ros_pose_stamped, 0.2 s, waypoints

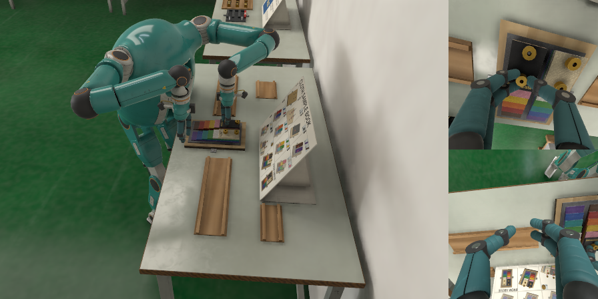R 434 -246 997, 0 1 -100, -57 82 0, 23, tips 0 -21 145, 12 19 146, -12 20 147. L 406 21 910, 0 0 -100, 73 -68 0, 9, tips 0 13 145, 12 -13 146, -12 -12 146. Base. Camera 1231 -955 1813, -50 58 -64, 75 66 1
right_pose: {position: {x: 0.4336, y: -0.2461, z: 0.9974}, orientation: {x: -0.299, y: 0.954, z: 0.003, w: 0.003}}
right_gripper: {position: 0.0234}
right_thumb: {thumb_x: 0.0000, thumb_y: -0.0210, thumb_z: 0.1452}
right_index: {index_x: 0.0115, index_y: 0.0193, index_z: 0.1463}
right_middle: {middle_x: -0.0115, middle_y: 0.0197, middle_z: 0.1466}
left_pose: {position: {x: 0.4063, y: 0.0207, z: 0.9098}, orientation: {x: 0.916, y: 0.401, z: 0.002, w: 0.000}}
left_gripper: {position: 0.0088}
left_thumb: {thumb_x: 0.0000, thumb_y: 0.0133, thumb_z: 0.1446}
left_index: {index_x: 0.0115, index_y: -0.0133, index_z: 0.1456}
left_middle: {middle_x: -0.0115, middle_y: -0.0120, middle_z: 0.1461}
base: {forward: 0.0000, left: 0.0000, turn_left: 0.000}

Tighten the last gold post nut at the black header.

right_pose: {position: {x: 0.4335, y: -0.2457, z: 0.9974}, orientation: {x: -0.299, y: 0.954, z: 0.003, w: 0.003}}
right_gripper: {position: 0.0240}
right_thumb: {thumb_x: 0.0000, thumb_y: -0.0214, thumb_z: 0.1453}
right_index: {index_x: 0.0115, index_y: 0.0198, index_z: 0.1459}
right_middle: {middle_x: -0.0115, middle_y: 0.0196, middle_z: 0.1467}
left_pose: {position: {x: 0.4056, y: 0.0200, z: 0.9098}, orientation: {x: 0.982, y: 0.189, z: 0.001, w: 0.001}}
left_gripper: {position: 0.0000}
left_thumb: {thumb_x: 0.0000, thumb_y: 0.0053, thumb_z: 0.1416}
left_index: {index_x: 0.0115, index_y: -0.0079, index_z: 0.1437}
left_middle: {middle_x: -0.0115, middle_y: -0.0057, middle_z: 0.1440}
base: {forward: 0.0001, left: -0.0002, turn_left: 0.000}
